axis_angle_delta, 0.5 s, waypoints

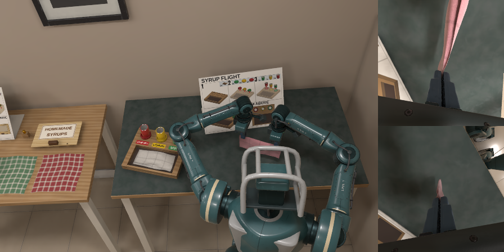R 438 60 153, 0 0 -100, -100 4 0, 2. L 443 218 152, 0 0 -100, -100 4 0, 2. Base. Camera -637 -97 1547, 57 32 -76, 38 -92 -10

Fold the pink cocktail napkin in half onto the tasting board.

right position: 0.0 0.0 0.0; gripper: 0.3
left position: 0.0 0.0 0.0; gripper: 0.3
base: -1.8 6.7 1.2
